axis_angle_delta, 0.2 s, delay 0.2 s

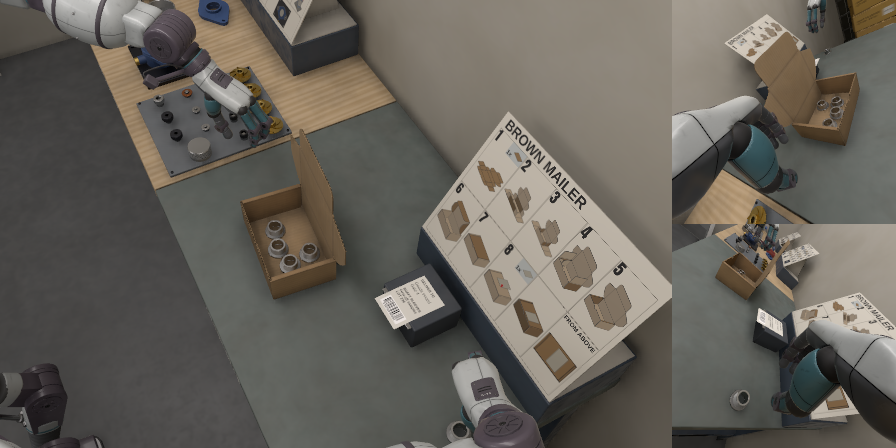R 861 -533 161, 24 5 -97, 31 94 13, 46, tips 21 25 153, 30 91 155, 5 91 155. L 740 205 157, 8 -10 -99, -65 75 -13, 48, tips 21 -23 153, 30 -92 155, 6 -93 155. Base. Camera 488 -785 1201, 26 53 -81, 90 -44 0

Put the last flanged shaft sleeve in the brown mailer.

right position: 0.2 -0.3 -7.3; rotation: -0.96 -0.22 -0.17 0.6; gripper: 4.6; thumb: 0.0 0.0 0.0; index: 0.0 0.0 0.0; middle: 0.0 0.0 0.0
left position: 0.0 0.0 0.0; gripper: 4.9; thumb: 0.0 0.0 0.0; index: 0.0 0.0 0.0; middle: 0.0 0.1 0.0
base: 0.0 0.0 0.0
